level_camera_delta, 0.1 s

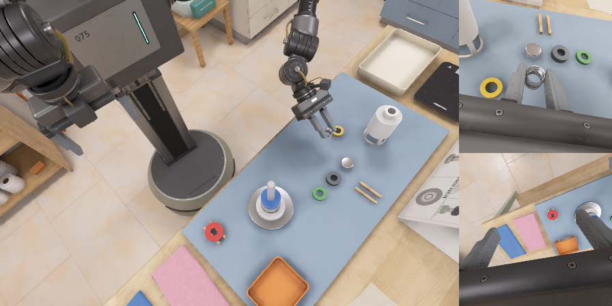R -289 410 273, 0 100 0, 82 0 57, 110. L 210 742 438, 48 55 -69, -82 0 -57, 26. Base. Camera 840, -11 88 45, 99 12 0

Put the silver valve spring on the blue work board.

R500500500 L504534503500500500497 B500500500
